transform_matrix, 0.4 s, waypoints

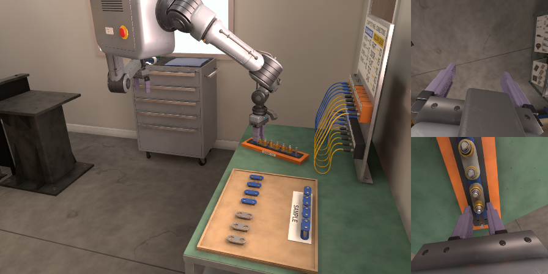R 431 -302 892, 0 0 -100, -100 -4 0, 30. L 360 501 1008, 0 0 -100, 0 -100 0, 94. Base. Camera -777 -1092 1539, 66 63 -41, 68 -73 -2
right matrix: 0.041 -0.999 0.001 0.431 -0.999 -0.041 -0.002 -0.302 0.002 -0.001 -1.000 0.892; gripper: 0.030
left matrix: 1.000 0.000 0.000 0.360 0.000 -1.000 0.000 0.501 0.000 0.000 -1.000 1.008; gripper: 0.094
base: 0.000 0.000 0.000

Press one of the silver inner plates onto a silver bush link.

right matrix: 0.047 -0.999 0.002 0.416 -0.999 -0.047 -0.003 -0.311 0.003 -0.002 -1.000 0.924; gripper: 0.039
left matrix: 1.000 -0.001 0.000 0.361 -0.001 -1.000 0.000 0.501 0.000 0.000 -1.000 1.008
